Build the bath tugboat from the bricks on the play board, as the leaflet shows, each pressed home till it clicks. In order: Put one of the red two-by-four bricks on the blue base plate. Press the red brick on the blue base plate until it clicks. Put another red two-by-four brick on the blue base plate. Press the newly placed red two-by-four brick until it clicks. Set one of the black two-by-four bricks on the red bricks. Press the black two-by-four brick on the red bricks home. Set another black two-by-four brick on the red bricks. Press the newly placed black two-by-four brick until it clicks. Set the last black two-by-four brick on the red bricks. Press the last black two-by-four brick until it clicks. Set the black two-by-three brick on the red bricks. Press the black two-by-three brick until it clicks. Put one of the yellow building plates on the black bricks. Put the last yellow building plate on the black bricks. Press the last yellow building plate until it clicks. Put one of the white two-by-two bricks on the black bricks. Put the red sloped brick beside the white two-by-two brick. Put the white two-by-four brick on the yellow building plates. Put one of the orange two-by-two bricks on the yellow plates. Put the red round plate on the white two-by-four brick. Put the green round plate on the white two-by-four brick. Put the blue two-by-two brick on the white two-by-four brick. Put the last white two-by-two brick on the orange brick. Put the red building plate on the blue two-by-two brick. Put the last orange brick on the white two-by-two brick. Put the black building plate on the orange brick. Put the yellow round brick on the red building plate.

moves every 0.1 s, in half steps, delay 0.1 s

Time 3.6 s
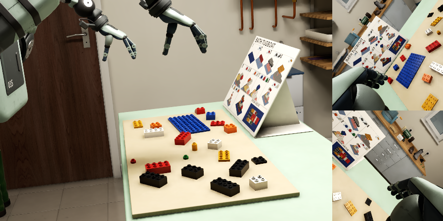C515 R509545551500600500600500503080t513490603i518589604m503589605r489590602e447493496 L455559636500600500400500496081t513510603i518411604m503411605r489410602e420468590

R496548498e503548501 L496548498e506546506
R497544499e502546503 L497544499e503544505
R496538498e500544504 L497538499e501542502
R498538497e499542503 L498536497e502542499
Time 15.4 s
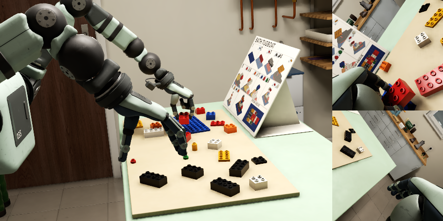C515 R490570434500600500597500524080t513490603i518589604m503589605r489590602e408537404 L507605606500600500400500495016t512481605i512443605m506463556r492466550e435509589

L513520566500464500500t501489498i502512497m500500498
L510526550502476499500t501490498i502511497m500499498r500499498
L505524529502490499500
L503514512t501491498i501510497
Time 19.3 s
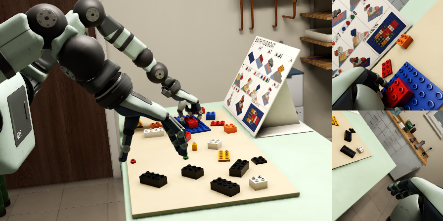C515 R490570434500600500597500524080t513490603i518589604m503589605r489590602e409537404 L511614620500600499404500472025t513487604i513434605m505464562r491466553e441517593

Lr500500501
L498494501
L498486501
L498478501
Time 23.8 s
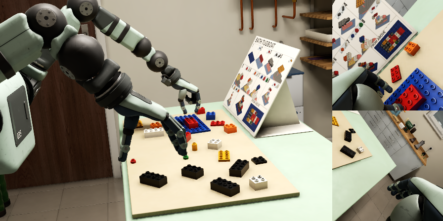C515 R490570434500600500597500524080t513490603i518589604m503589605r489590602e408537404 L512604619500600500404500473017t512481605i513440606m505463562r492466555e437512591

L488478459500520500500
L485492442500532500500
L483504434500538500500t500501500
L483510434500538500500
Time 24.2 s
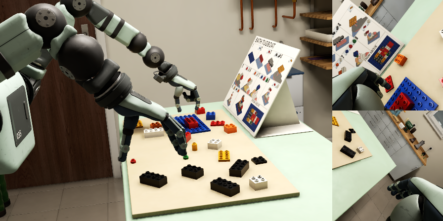C515 R490570434500600500597500524080t513490603i518589604m503589605r489590602e408537404 L509601609500600501400500490028t512489605i513433606m505463562r492466555e434508589

L481512435500538500500
L482514437498538501500
L483520438498538501500
L483526443497538499500
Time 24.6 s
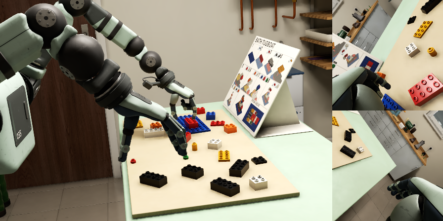C515 R490570434500600500597500524080t513490603i518589604m503589605r489590602e409537404 L506604595500600500402500519029t512489605i513433606m505463562r492466555e433507587

L486530455499530498500
L488530472500516500500
L493520488
hold
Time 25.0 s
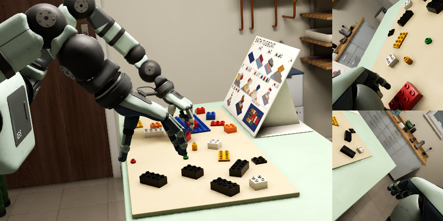C515 R490570434500600500597500524080t513490603i518589604m503589605r489590602e409537404 L503610586500600500407500536029t512489605i513433606m505463562r492466555e436510587

hold
L497500502
hold
L499504503
L500516504
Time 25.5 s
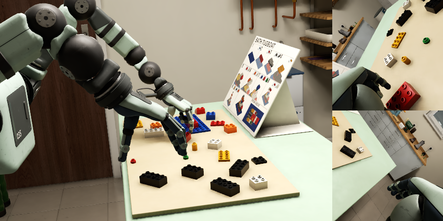C515 R490570434500600500597500524080t513490603i518589604m503589605r489590602e408537404 L503611586500600500407500536029t512489605i513433606m505463562r492466555e437511587

L500526504
L499528503500498500500
L498524501
hold
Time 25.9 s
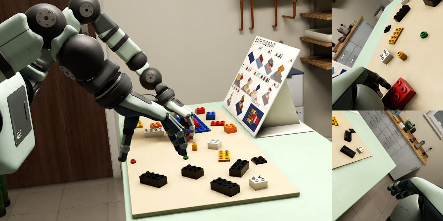C515 R490570434500600500597500524080t513490603i518589604m503589605r489590602e408537404 L504616586500600500406499535029t512489605i513433606m505463562r492466555e440514587

hold
L498498501
hold
Lt500497500i500503500
Lt500494500i500505500
Li500505500
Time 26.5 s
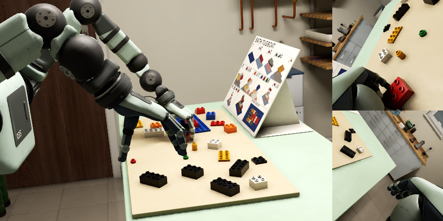C515 R490570434500600500597500524080t513490603i518589604m503589605r489590602e408537404 L504617586500600500406499535027t512488605i513434606m505463562r492466555e440514587

Lt500495500i500506500
Lt500495500i500506500
Lt500495500
Lt500497499i500504499
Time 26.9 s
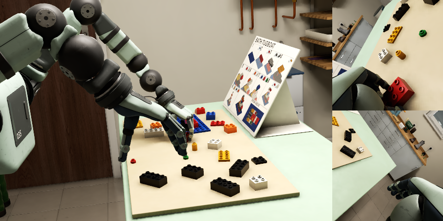C515 R490570434500600500597500524080t513490603i518589604m503589605r489590602e408537404 L504617586500600500406500535018t513482605i513440606m505463562r492466555e440514587

Lt501490498i501511498m500500499r500500499
Lt501483496i502517495m500500497r500500497
Lt501481495i502518494
L497490502t501484495i502514495m500500497
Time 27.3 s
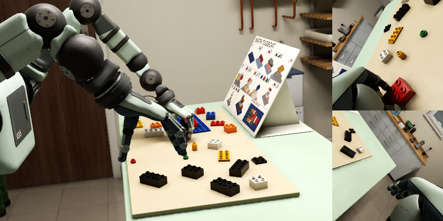C515 R490570434500600500597500524080t513490603i518589604m503589605r489590602e408537404 L504616586500600500406500535012t513479604i513445605m506463561r492466553e440514587

L498450501t501488497i501510497m500500497r500500498
L500422500t501492498i501507498r500500498
L498444501t501494499i501506499m500500497r500500498
Lt500496499i501505499r500500498
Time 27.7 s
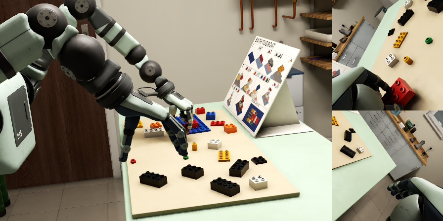C515 R490570434500600500597500524080t513490603i518589604m503589605r489590602e408537404 L504606586500600500406500535013t513479604i512444605m506463557r492466551e434508586

Li501504499r500499499
Lt500497499
Lt500495499i500506499m500500501r500499501
Lt501490498i501511498
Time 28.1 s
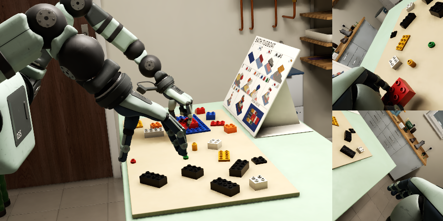C515 R490570434500600500597500524080t513490603i518589604m503589605r489590602e409537404 L504605586499600500406499535016t512481604i513443605m506463556r492465550e434508586

L498488508499498498500t501483497i502516496m499500500r500500499
L499474519499496498500t502481495i503519494m500500498r500500498
L502472543500488500500t502483496i503517495
L503476572500478500500t501487497i502513496m500500498r500499498
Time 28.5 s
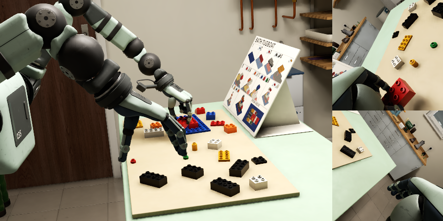C515 R490570434500600500597500524080t513490603i518589604m503589605r489590602e408537404 L504603588500600500406500534016t512481605i512442606m505463556r492465549e432507587

L505482592500470500500t501490498i502510498m500499498
L505488604500466500500t500492498i501508498m500499499
L506490610500466500500
L507490612500466500500t500492499m500500501r500500501
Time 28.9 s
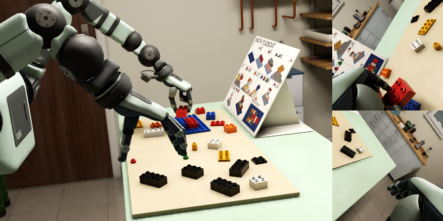C515 R490570434500600500597500524080t513490603i518589604m503589605r489590602e408537404 L505599606500600500401500514017t513481605i513442606m505462553r491464547e430507593

L505498613500464500500t501489498i502511497
L504510606500464500500t501485497i502515496
L503534581500468500500t501484496r500500499
L501560550502472499500i502515496m500500499
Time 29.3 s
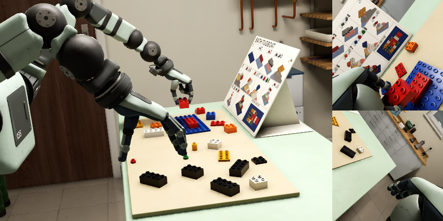C515 R490570434500600500597500524080t513490603i518589604m503589605r489590602e408537404 L507599630500600499401500488017t512482605i513443605m505462554r491464548e431510601

L500562523502480499500
L498546508t501486497i502514496
L497524502
Lt501487498i502513497
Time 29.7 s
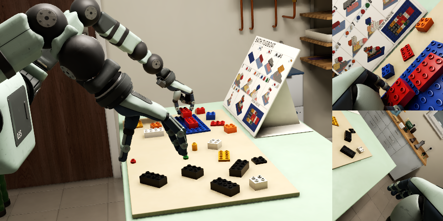C515 R490570434500600500597500524080t513490603i518589604m503589605r489590602e408537404 L507611637500600500404500473016t512481605i512442605m505462553r492464547e436517604

L497500499500500500500
Lt501488498i502512497
L499498498t500490498i501509498
L501500495500504500500t501493499i501507499m500500501r500500501
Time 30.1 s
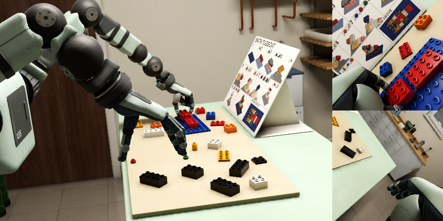C515 R490570434500600500597500524080t513490603i518589604m503589605r489590602e408537404 L507612637500600500404500473017t512482605i513442606m505462553r492464547e437518605

L506504490500508500500t501494499i501506499m500501502
L505504493500508500500t501495499i501505499m500501503r500501503
Lt500496499m500501503r500501503
Li500504499m500500503r500501503
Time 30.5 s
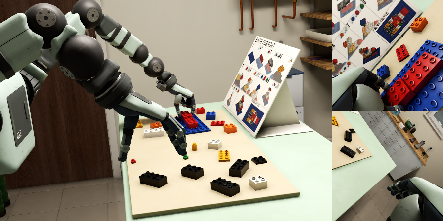C515 R490570434500600500597500524080t513490603i518589604m503589605r489590602e408537404 L508613635499600500403499478017t513482605i513442606m505463555r492464548e438518604

L497498499t500495499i500505499m500500503r500501503
Lt501490498i501509498r500500501
L500500500t501487497i502513496m500500499r500500499
L498502501499500498500t501486497i502514496m500500497r500500498
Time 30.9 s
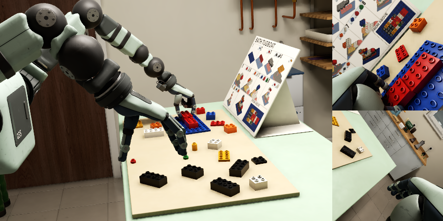C515 R490570434500600500597500524080t513490603i518589604m503589605r489590602e408537404 L508613635499600500402499478017t513482605i512442606m506463558r492466552e438518604

L498504501i502514496r500500498
L498506501t501482496i502517495m500500497r500500498
Li502518495r500499498
L497502499i502514496r500499498
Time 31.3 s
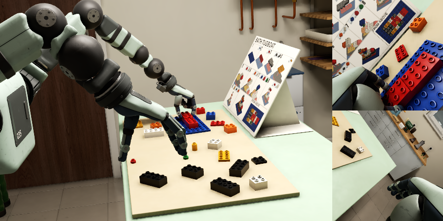C515 R490570434500600500597500524080t513490603i518589604m503589605r489590602e408537404 L508614635500600500402500478012t513479604i513446605m506463555r492465550e438519605

Lt501488497i502510497m500499498
Lt501491498i501507498r500499499
L498500501500500500500t501493499i501506499m500499499
Lm500500501
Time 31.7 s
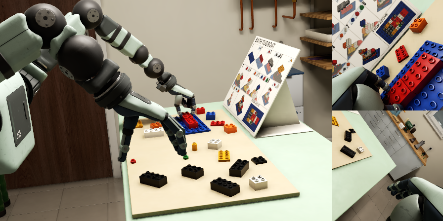C515 R490570434500600500597500524080t513490603i518589604m503589605r489590602e409537404 L508613635501600500402501478013t513479604i513445605m506462553r492464548e438519605

Lr500501501
Lm499501502
hold
Lr500500501
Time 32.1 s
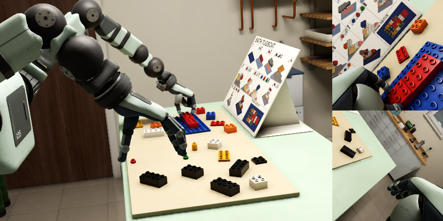C515 R490570434500600500597500524080t513490603i518589604m503589605r489590602e409537404 L508612635501600500402501478013t513479605i513445606m505463555r492465548e438518605

Lt500495499i500503499m500500501r500500502
Lt500499500i499500500m500500502r500501503
L498506501t500501500i500498500m500501503r500501503
Lt500502500i500497500m500501503r500501503
Lt500503500i500496500m500501503r500500503
